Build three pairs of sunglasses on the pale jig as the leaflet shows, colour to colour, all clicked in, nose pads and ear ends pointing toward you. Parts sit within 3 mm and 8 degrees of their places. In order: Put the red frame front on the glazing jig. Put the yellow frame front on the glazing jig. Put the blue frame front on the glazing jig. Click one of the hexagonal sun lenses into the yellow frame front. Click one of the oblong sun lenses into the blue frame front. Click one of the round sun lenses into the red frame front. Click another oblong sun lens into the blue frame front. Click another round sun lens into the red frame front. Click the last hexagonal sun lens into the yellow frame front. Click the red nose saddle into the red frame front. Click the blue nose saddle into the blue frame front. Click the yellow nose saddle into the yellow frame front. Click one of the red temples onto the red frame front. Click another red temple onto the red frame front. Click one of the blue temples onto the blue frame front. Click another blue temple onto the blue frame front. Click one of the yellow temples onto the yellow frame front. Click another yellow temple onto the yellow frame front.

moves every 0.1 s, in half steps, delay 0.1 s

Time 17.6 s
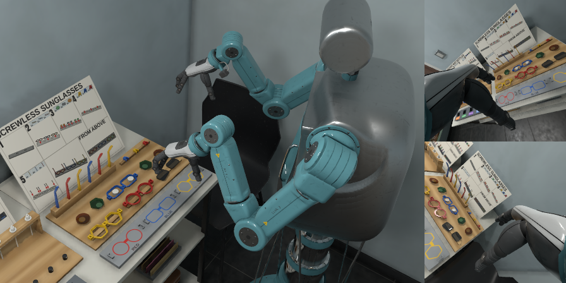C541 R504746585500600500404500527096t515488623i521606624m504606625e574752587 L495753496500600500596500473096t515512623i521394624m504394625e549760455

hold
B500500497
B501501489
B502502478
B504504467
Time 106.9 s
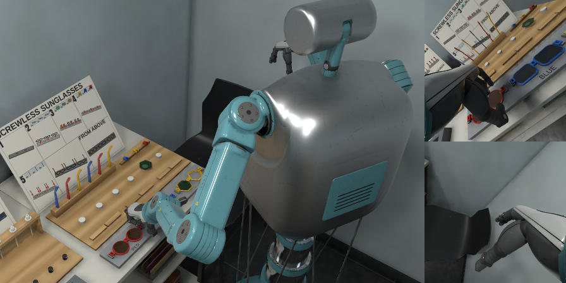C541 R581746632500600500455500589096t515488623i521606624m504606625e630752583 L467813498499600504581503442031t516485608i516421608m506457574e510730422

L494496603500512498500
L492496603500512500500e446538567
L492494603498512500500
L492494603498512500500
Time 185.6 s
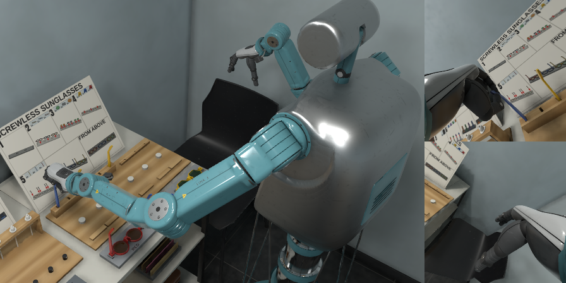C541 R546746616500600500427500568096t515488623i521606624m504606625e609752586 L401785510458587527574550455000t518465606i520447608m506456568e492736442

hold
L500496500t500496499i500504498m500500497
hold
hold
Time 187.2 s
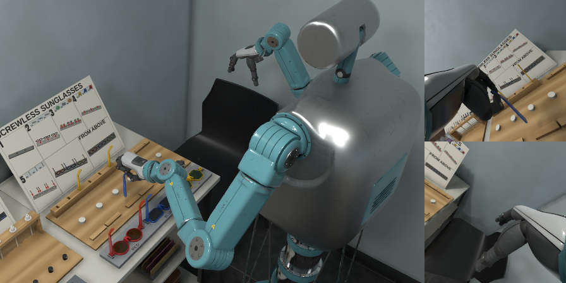C541 R546746616500600500427500568096t515488623i521606624m504606625e609752586 L452783524457586526575551458000t518465606i519447608m506455563e518755432

L612504531500498500500e567532520
L610504529500498500500e570530524
L604506528500498500500e568526524
L592508524500498500500
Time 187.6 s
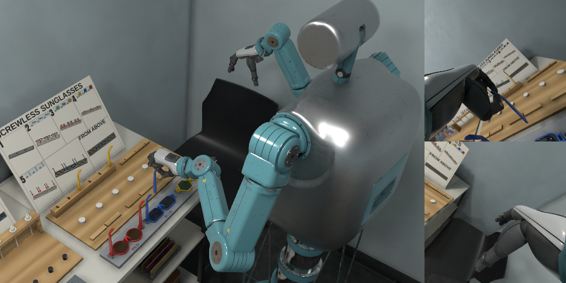C541 R546746616500600500427500568096t515488623i521606624m504606625e609752586 L478784530456586525576551460000t518465606i519447608m506455563e532762436

L563514518
L535520510
L514516503
hold
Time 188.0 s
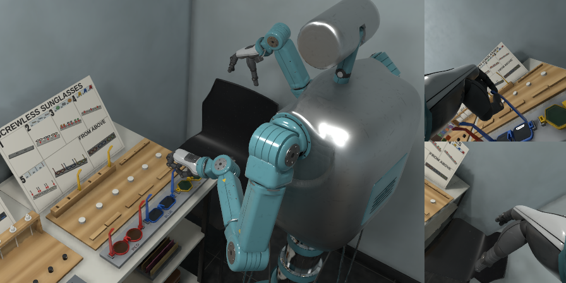C541 R546746616500600500427500568096t515488623i521606624m504606625e609752586 L490787533456586525576551460000t518465606i519447608m506455563e543765439

hold
hold
L496502502
L496504502500502500500
L498508502
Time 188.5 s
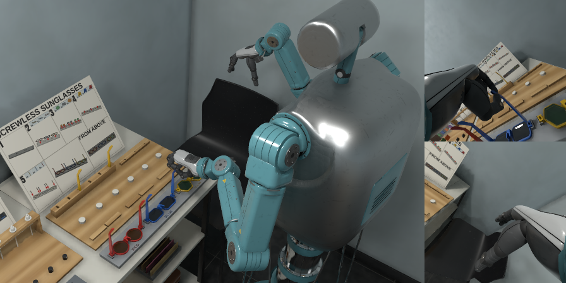C541 R546746616500600500427500568096t515488623i521606624m504606625e609752586 L490787534456586525576551460000t518465606i519447608m506455563e543765440

L498512500
L500510500
L500508500
hold
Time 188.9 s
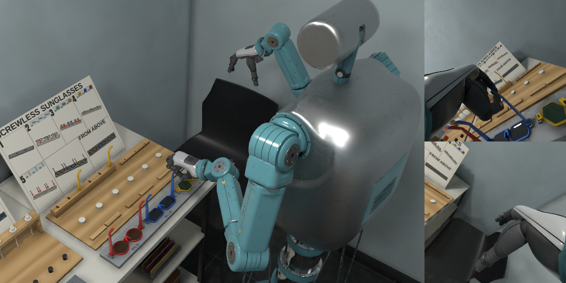C541 R546746616500600500427500568096t515488623i521606624m504606625e609752586 L490789534456586525576551459000t518465606i519447608m506455563e543765439

hold
hold
L500502500
hold
L500504500
